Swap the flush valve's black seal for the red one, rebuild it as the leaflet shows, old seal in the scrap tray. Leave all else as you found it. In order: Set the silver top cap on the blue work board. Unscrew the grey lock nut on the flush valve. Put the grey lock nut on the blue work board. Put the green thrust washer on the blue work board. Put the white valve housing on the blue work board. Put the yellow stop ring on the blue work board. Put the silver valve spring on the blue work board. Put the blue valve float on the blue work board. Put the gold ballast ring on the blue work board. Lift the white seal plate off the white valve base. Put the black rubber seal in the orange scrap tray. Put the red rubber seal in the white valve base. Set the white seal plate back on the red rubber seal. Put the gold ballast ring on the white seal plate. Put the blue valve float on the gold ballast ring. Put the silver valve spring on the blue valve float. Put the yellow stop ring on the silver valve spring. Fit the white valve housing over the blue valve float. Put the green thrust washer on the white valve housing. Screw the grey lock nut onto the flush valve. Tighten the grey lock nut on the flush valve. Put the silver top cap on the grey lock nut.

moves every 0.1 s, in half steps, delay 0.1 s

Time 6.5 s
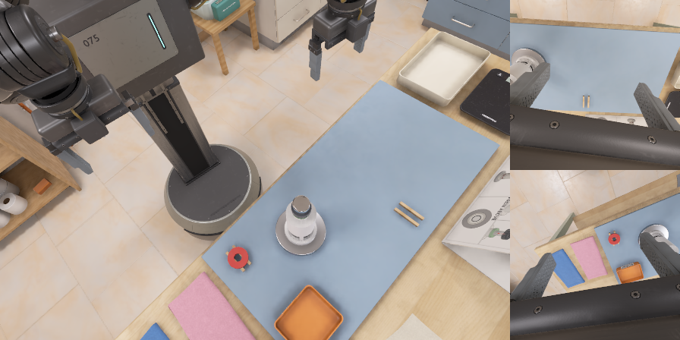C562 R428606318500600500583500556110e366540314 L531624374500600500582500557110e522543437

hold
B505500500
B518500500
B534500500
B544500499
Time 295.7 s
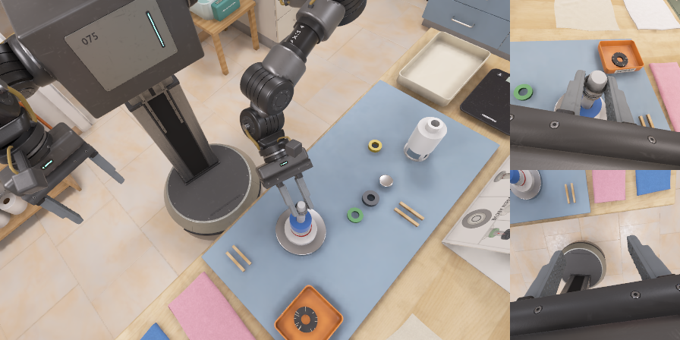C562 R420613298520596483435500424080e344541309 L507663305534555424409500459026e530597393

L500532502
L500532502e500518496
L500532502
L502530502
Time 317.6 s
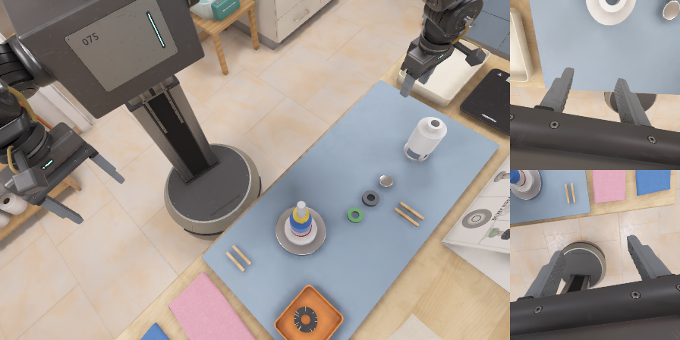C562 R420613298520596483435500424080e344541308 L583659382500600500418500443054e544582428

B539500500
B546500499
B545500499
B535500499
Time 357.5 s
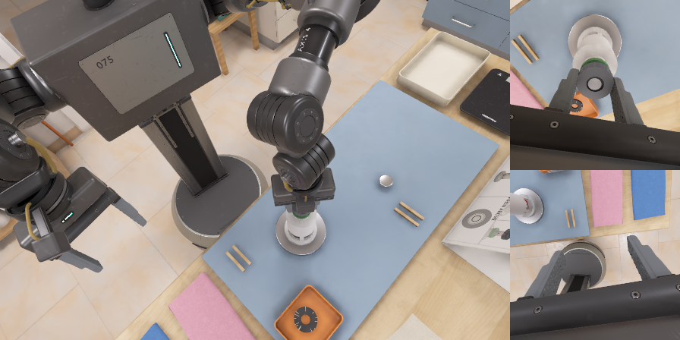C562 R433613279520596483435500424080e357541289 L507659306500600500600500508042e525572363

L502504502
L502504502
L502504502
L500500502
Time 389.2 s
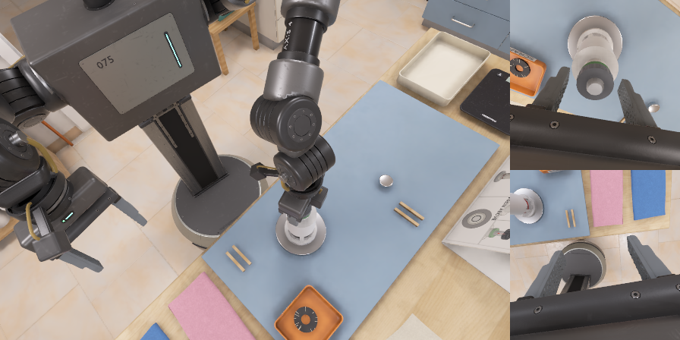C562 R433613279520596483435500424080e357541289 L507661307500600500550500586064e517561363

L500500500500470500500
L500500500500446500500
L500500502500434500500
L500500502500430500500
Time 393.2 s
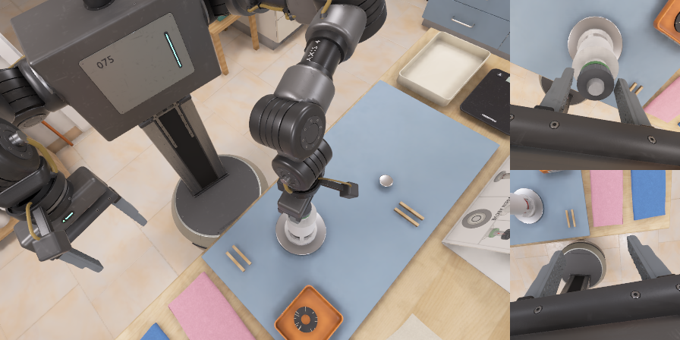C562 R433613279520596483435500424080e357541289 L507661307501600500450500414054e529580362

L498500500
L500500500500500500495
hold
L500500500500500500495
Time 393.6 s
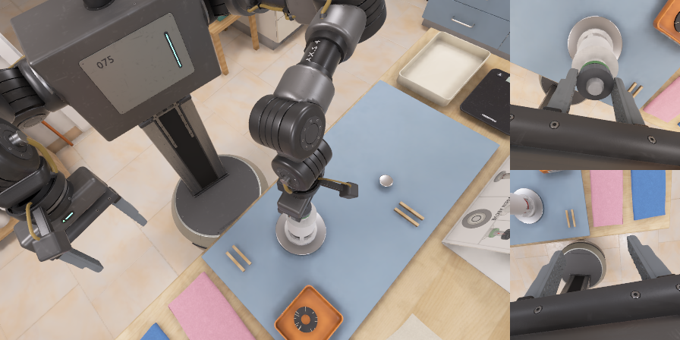C562 R433613279520596483435500424080e357541289 L507661307501600500450500414044e529580362

hold
L500500502500500500495
hold
L500500502500500500495
hold
hold
L500500500
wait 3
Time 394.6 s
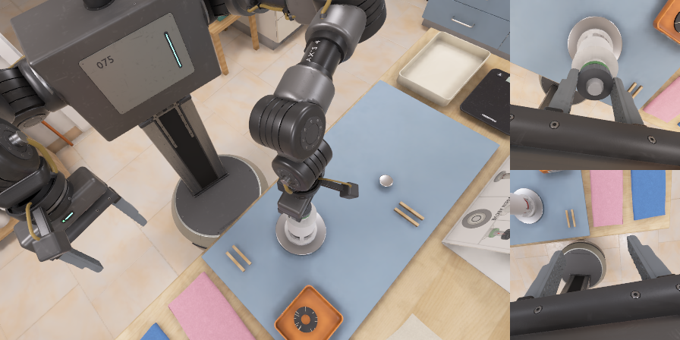C562 R433613279520596483435500424080e357541289 L507661307501600500450500414042e529580362

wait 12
L500500500500510500500
L500500500500540500500
L500500500500570500500
L500500500500584500500
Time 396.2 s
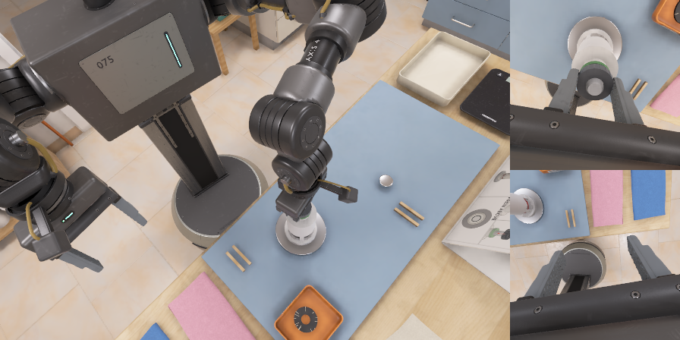C562 R433613279520596483435500424080e357541289 L507661307501600499431500428042e528579362

L500500500500588500500
L500500500500588500500
L500500500500588500500
L500500500500588498500
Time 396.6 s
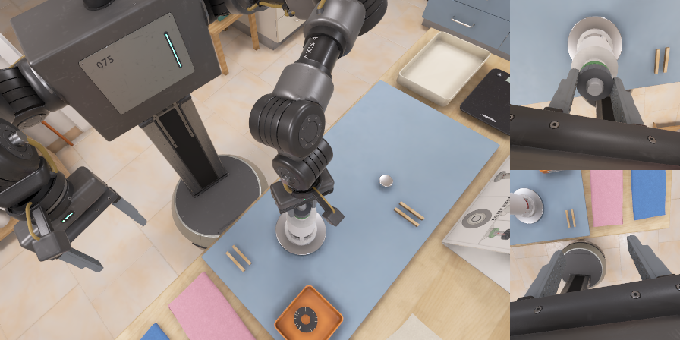C562 R433613279520596483435500424080e357541289 L507661307500600499402500478042e528577363

L500500500500590498500
L500500500500590500500
L500500500500588500500
L500500500500588498500
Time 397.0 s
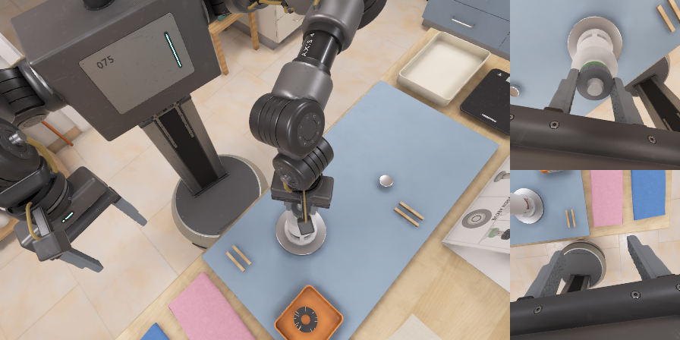C562 R433613279520596483435500424080e357541289 L507661307500600499407500538042e527574363

L500500500500588498500
L500500502500590498500
L500500502500590498500
L500500502500590498500
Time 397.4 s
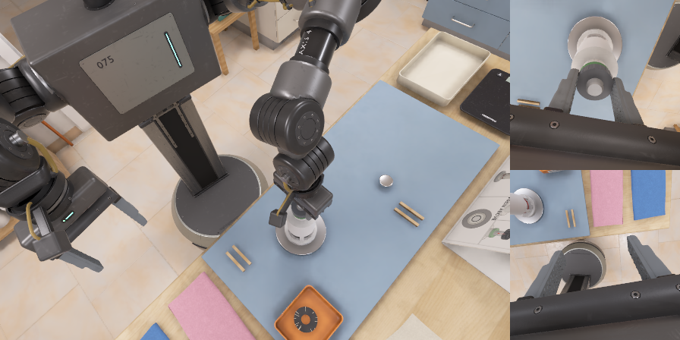C562 R433613279520596483435500424080e357541289 L507661307499600499444500583042e525571363

L500500500500590498500
L500500500500588500500
L500500500500590500500
L500500500500590500500
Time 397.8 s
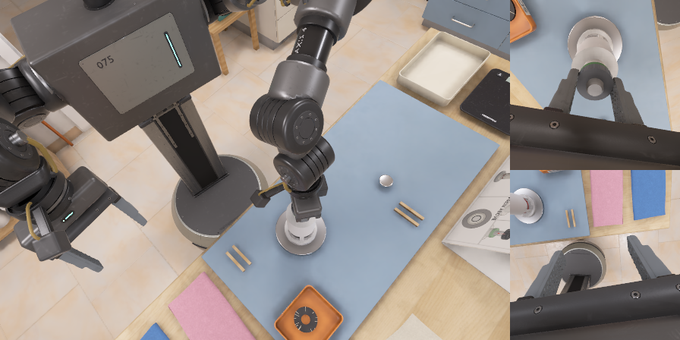C562 R433613279520596483435500424080e357541289 L507661307499600500501500600042e523568363

L500500500500588500500
L500500500500578500500
L500500500500550500500
hold
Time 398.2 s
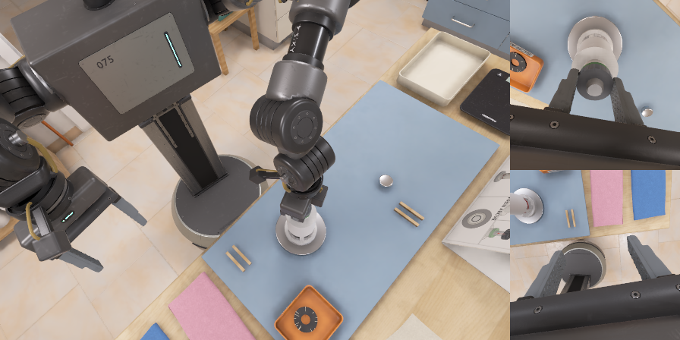C562 R433613279520596483435500424080e357541289 L507661307499600500549500587042e520565363

hold
hold
L500500500500500500522
hold
hold
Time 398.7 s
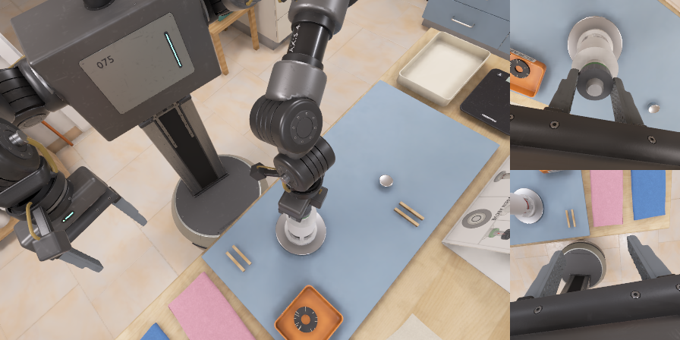C562 R433613279520596483435500424080e357541289 L507661307499600500550500586049e520565363

hold
hold
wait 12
L500500500500492500500
L500500500500470500500
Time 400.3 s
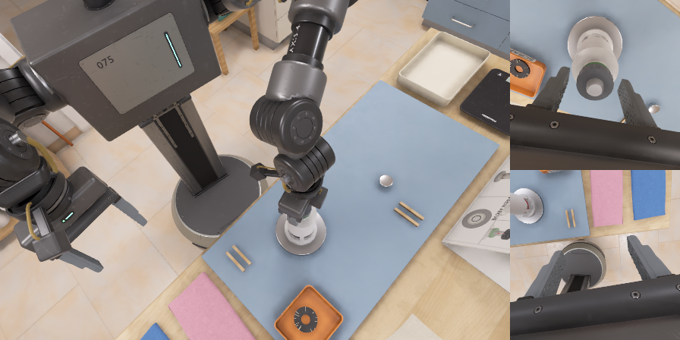C562 R433613279520596483435500424080e357541289 L507661307499600500549500587064e520565363

L500500500500446500500
L500500500500434500500
L500500500500430500500
L500500500500430500500
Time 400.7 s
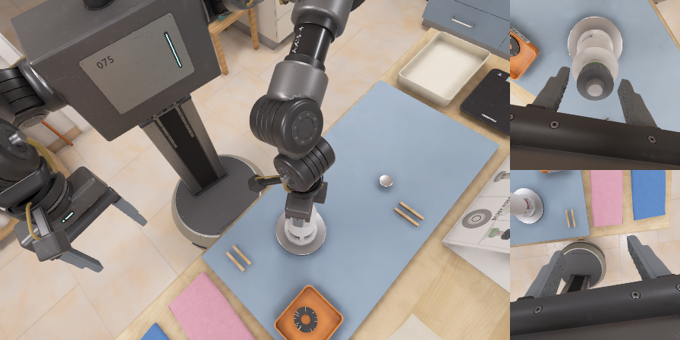C562 R433613279520596483435500424080e357541289 L507661307499600500512500599064e522568363

L500500502500430500500
L500500500500432500500
L502500502500432500500
L500500500500432500500
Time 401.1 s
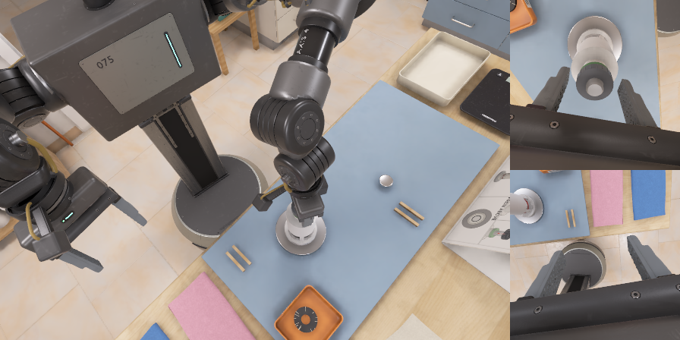C562 R433613279520596483435500424080e357541289 L507661307499600500465500594064e525571363

L500500500498432500500
L500500500500432500500
L500498500500432500500
L500500500500432500500
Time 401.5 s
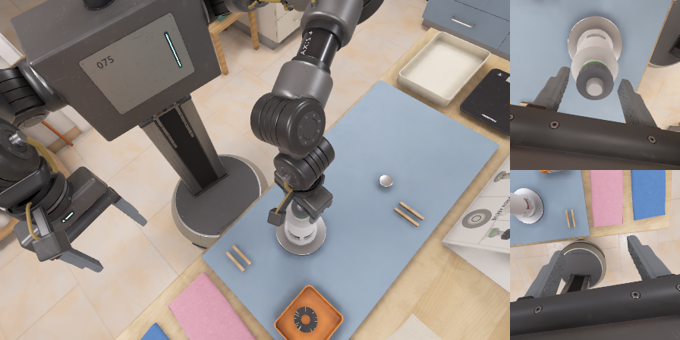C562 R433613279520596483435500424080e357541289 L507661307499600499427500568064e527574363

L500500500500432500500
L498500500500430500500
L500500500500430498500
L500500500500432500500
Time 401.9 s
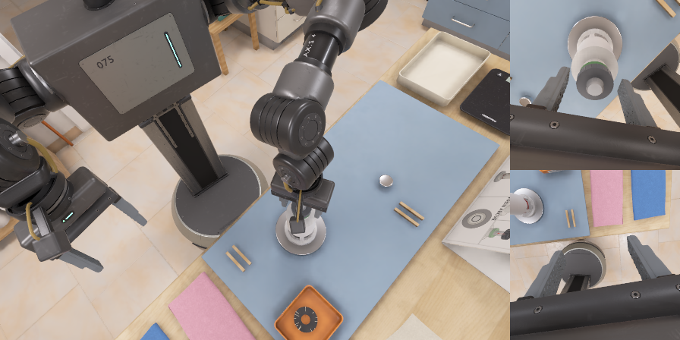C562 R433613279520596483435500424080e357541289 L507661307500600499404501528064e528576363

L500500500500432500500
L500500500500432500500
L500500500500432500500
L500500502500432500500
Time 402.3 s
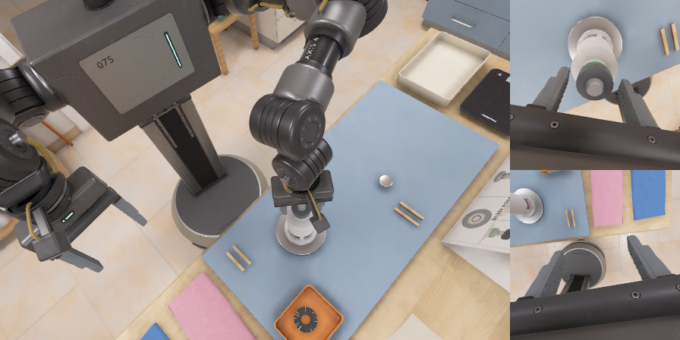C562 R433613279520596483435500424080e357541289 L507661307501600499402500482064e528579362

L500500502500432500500
L500500502500430500500
L500500500500430500500
L500500500500430500500
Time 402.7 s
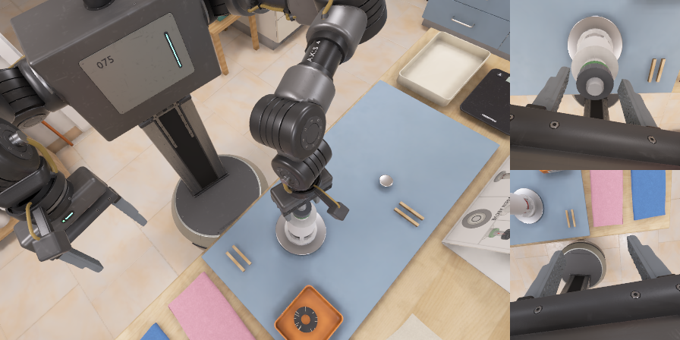C562 R433613279520596483435500424080e357541289 L506661307501600499420500440064e529582362

L500500500500432500500
L500500500500440500500
L500500500500462500500
hold
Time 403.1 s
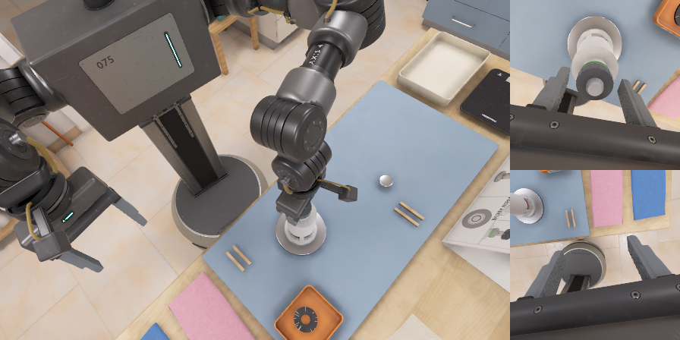C562 R433613279520596483435500424080e357541289 L506661307501600500449500414064e530584361

hold
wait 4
L500500502500500500495
hold
hold
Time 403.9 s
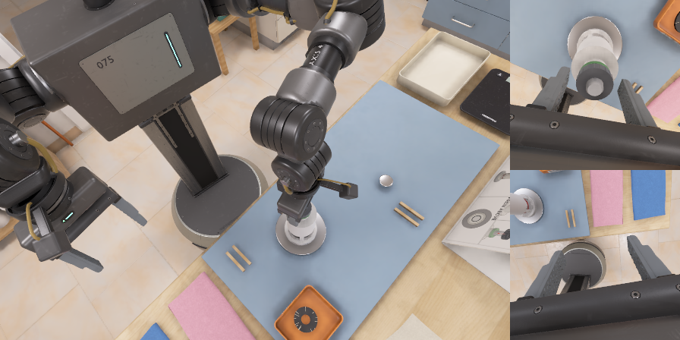C562 R433613279520596483435500424080e357541289 L506661307501600500450500414061e530584362

L500500500500500500495
hold
L500500500500500500495
hold
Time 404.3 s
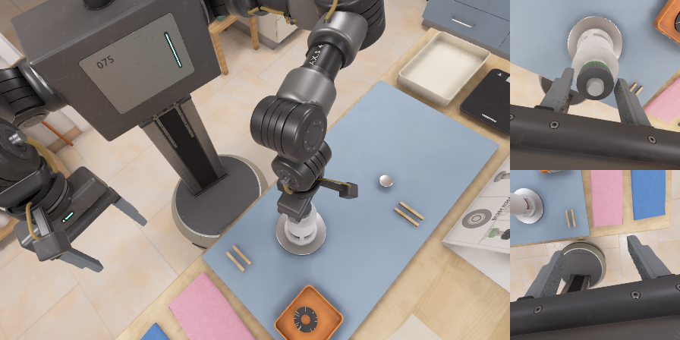C562 R433613279520596483435500424080e357541289 L506661307501600500450500414049e530584362

L500498500500500500495
hold
L500498500500500500495
L500500500
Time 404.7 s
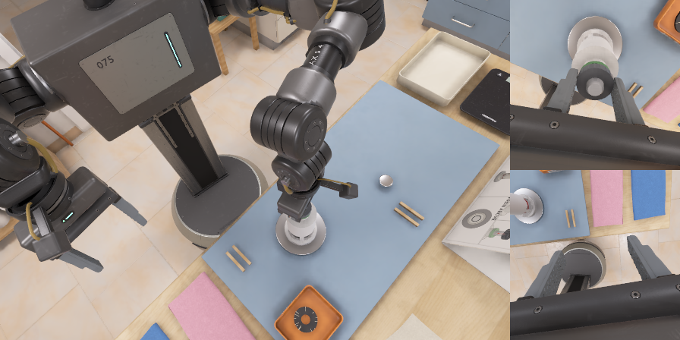C562 R433613279520596483435500424080e357541289 L506661307501600500450500414042e529584361

L500500500500500500495
hold
L500500500500500500495
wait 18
L500500500500510500500
L500500500500540500500
L500500500500570500500
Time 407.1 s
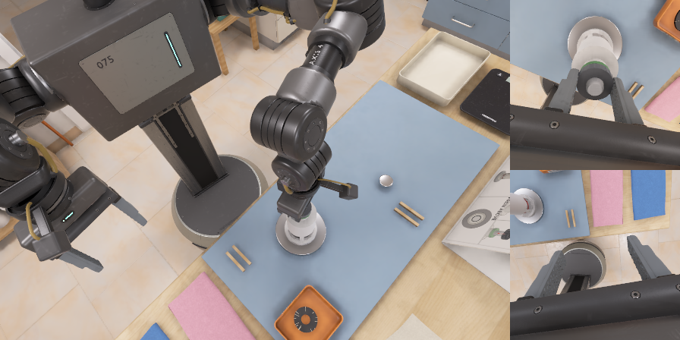C562 R433613279520596483435500424080e357541289 L506661307501600500441500419042e529583362

L500500500500586500500
L500500500500588500500
L500500500500588500500
L500500500500588500500
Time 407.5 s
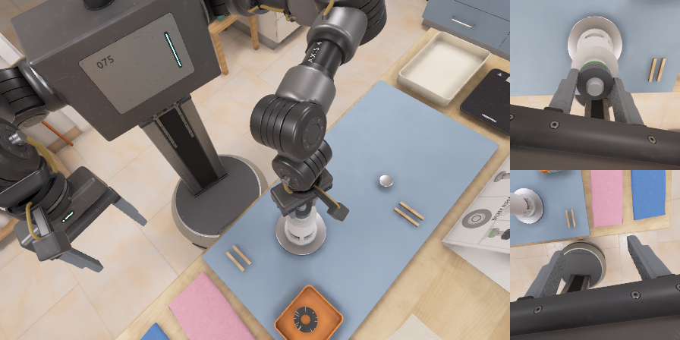C562 R433613279520596483435500424080e357541289 L507661307501600499407500464042e529581362

L500500500500590500500
L500500500500590500500
L500500500500588500500
L500500500500588500500
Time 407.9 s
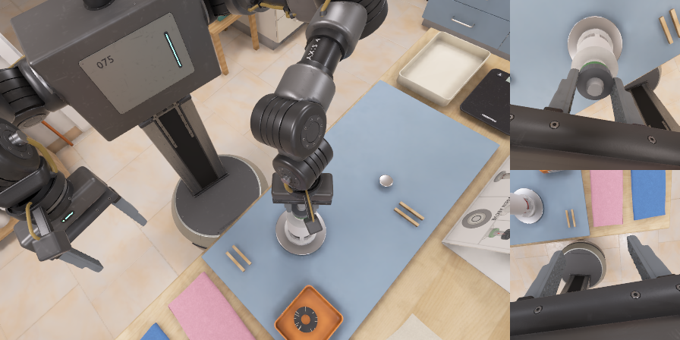C562 R433613279520596483435500424080e357541289 L507661307500600499403500523042e529579363

L500500500500590500500
L500500500500590500500
L500500500500588500500
L500500500500588500500
